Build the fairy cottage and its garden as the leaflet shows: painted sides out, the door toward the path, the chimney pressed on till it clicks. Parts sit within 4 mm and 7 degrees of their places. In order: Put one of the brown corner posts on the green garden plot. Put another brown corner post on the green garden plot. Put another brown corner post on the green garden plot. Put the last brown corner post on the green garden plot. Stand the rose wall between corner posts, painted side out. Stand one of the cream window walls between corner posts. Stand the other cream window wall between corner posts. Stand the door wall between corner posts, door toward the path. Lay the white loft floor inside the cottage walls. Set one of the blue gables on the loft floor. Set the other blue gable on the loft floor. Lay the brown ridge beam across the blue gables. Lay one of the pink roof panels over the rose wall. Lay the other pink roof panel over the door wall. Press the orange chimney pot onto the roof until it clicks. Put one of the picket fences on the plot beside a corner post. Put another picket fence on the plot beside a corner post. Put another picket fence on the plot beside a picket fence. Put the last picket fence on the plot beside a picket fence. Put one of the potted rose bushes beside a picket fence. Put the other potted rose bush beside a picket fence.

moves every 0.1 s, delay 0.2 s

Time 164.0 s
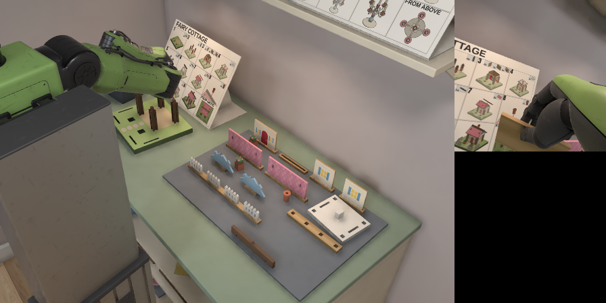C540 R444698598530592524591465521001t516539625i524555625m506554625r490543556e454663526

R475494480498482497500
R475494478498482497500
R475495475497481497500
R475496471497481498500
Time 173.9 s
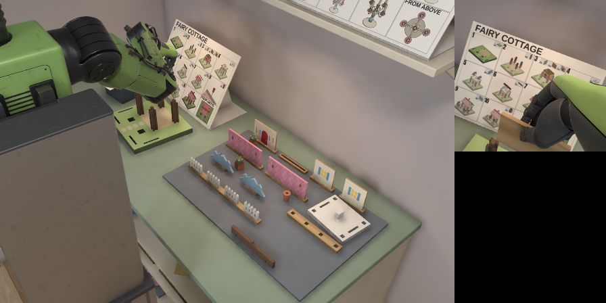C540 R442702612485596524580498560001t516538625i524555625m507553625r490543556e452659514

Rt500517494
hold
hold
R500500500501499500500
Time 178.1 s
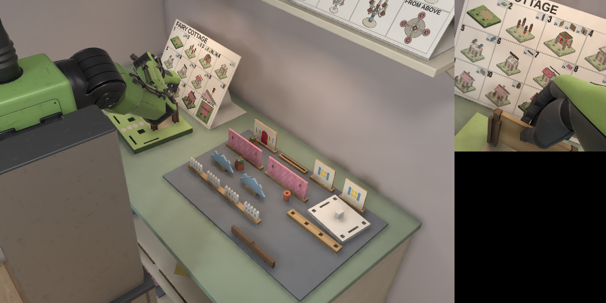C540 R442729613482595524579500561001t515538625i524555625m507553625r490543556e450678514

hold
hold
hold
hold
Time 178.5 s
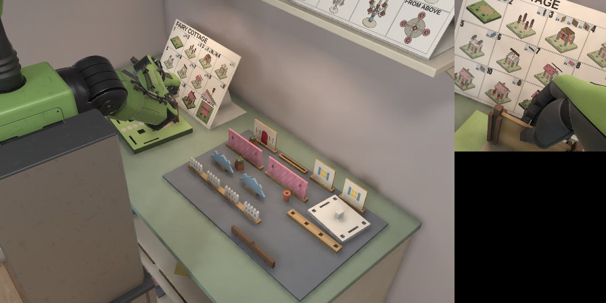C540 R442731613482595524580500561001t515538625i524555625m507553625r490543556e451681514

R499501500
R498500499
R498500499501500501500
R498500499502500501500
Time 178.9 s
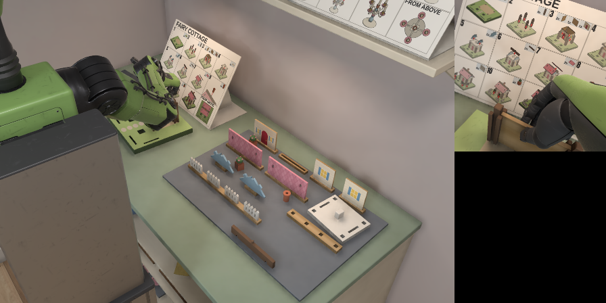C540 R442731613482595524580500561001t515538625i524555625m507553625r490543556e451681514

R499501500
R499502500501499500500
hold
hold
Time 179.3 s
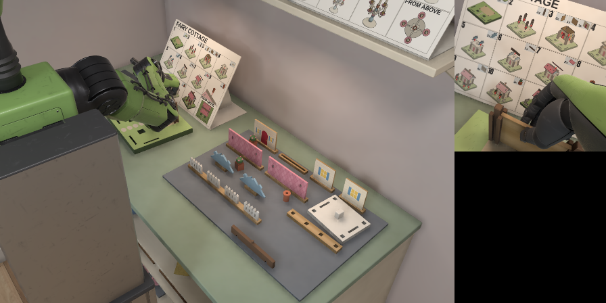C540 R442731613481595526579499561001t515538625i524555625m507553625r490543556e451682513

hold
Rt501515495i499494498m499491496
Rt500506498i500497499m499496498
Rt500499500i500501500m500501500
Rt500498500i500502500m500502500
Rt500498500i500503500m500503500
Rt500497500i500504500m500504500
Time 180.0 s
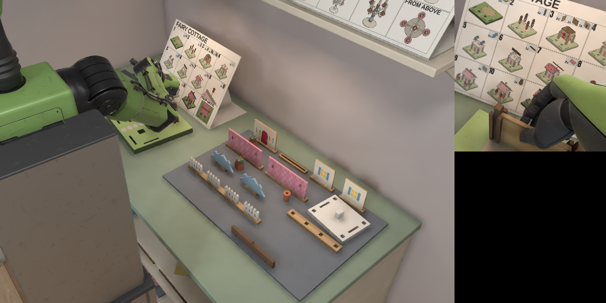C540 R442732612481595526579499561003t515537625i524555625m506554625r490543556e451682513

Rt500493499i500507500m500508500r500499504
Rt500495499r500497506
Rr500497507
Rr500499506
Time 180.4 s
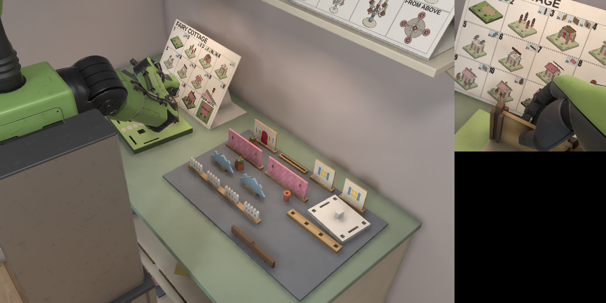C540 R441732612481595526579499561012t515533625i524560625m507559625r490542557e451682513

hold
R500494500
R500488500500501499500t500497500i500503500m500503500r500500501
R501482499500501498500t500496500i500505500m500505500
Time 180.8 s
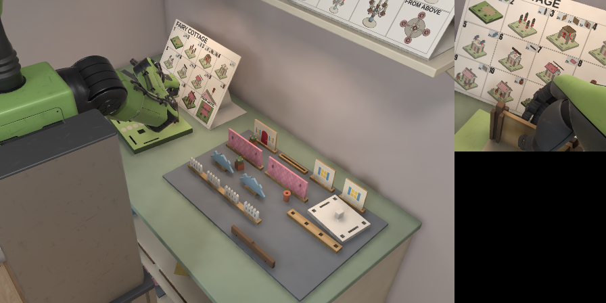C540 R441732612481595526579499561019t515530624i524564625m507564625r490540565e451682513

R502479498500501497500i500504500
R507480494498500495500
R513481489496500492500
R519478484494499489500
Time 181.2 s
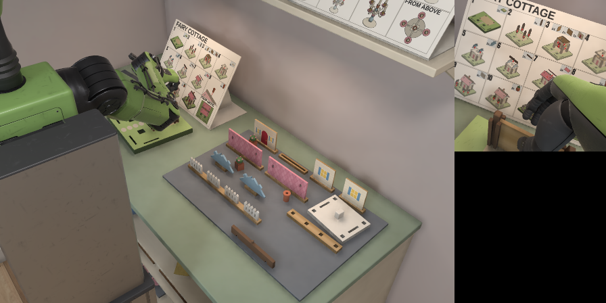C540 R442725612484595526580497560027t515526624i524568625m507568625r490540566e453681513

R522474479492499487500
R523474474490499486500
R521476471489499485500
R520480469489498486500
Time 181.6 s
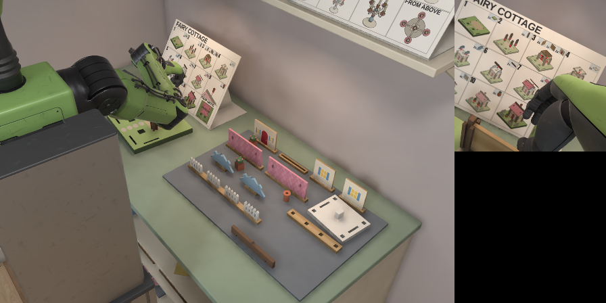C540 R450716605498598518578490562028t515526624i524568625m507568625r490540566e460679512

R519485467488498486500
R519493466487498487500
R518500466486498487500
R517505467486498488500
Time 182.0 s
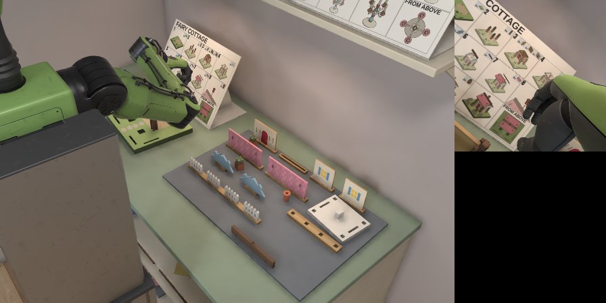C540 R459707592518598503574484565028t515526624i524568625m507568625r490540566e468677510

R517508469487499490500
R515508472488499491500
R512506476489499493500
R508504483492499495500
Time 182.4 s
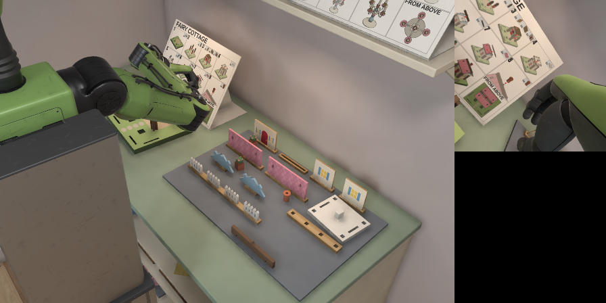C540 R467708577535593486569485570028t515526624i524568625m507568625r490540566e475676505

R506503488495499496500
R504501493497500498500
hold
hold
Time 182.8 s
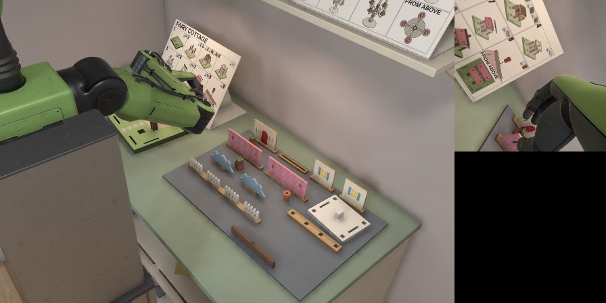C540 R472710569543587476567487573028t515526624i524568625m507568625r490540566e478676502

hold
B500500494
B501500481
R500500499500500500500 B501500465
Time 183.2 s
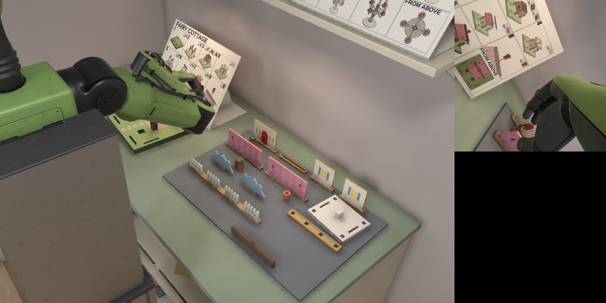C540 R472710568543586475567488573028t515526624i524568625m507568625r490540566e478676502

R501500499 B502500451
B502500439
R501500500 B503500431
B502500427
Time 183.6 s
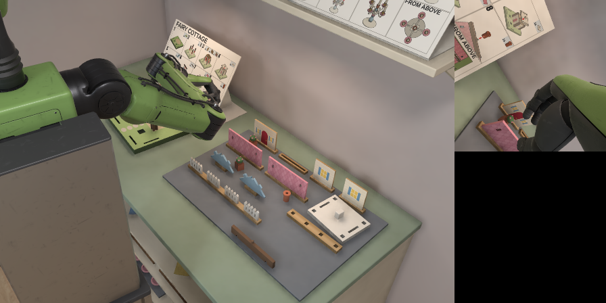C540 R489710561540586470575488565028t515526624i524568625m507568625r490540566e485676496

B502500427
R500500499 B502500431
B502500438
B502500448
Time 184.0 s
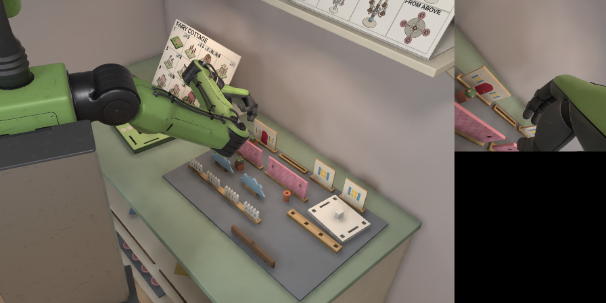C540 R518710541533586462587488548028t515526624i524568625m507568625r490540566e500676479

R499499500 B501500461
B501500476
R499499501
R499499501
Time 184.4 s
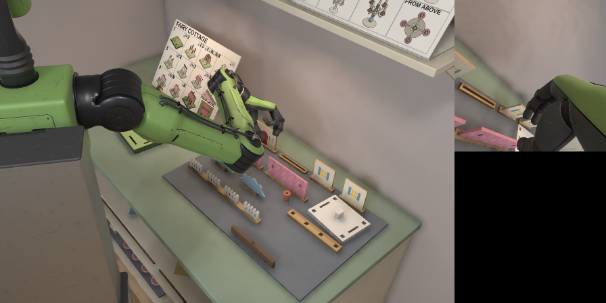C540 R534711525527586458593488535028t515526624i524568625m507568625r490540566e509676464

hold
hold
hold
R507502500499499500500
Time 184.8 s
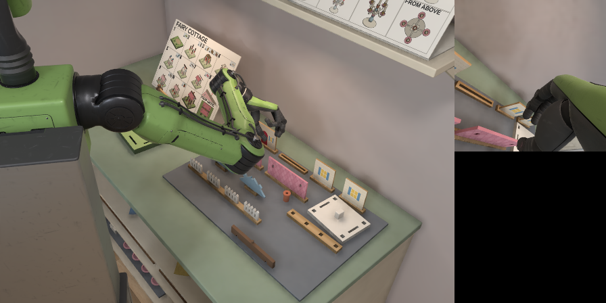C540 R535710524527586458593488534028t515526624i524568625m507568625r490540566e509676463

R514505500497497499500
R521508500496496498500
R526510499495495498500
R529510498494494498500
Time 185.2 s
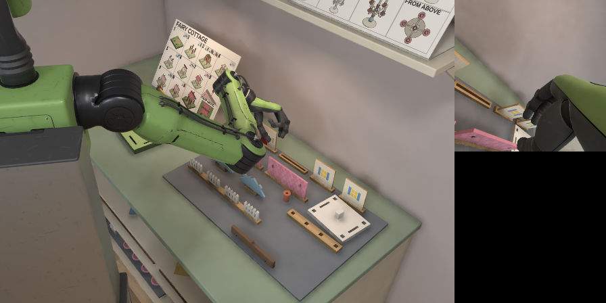C540 R539712524529585456592488537028t515526624i524568625m507568625r490540566e510676462

R530509497494494498500
R529509497494494498500
R529508496495494498500
R529507494495494498500
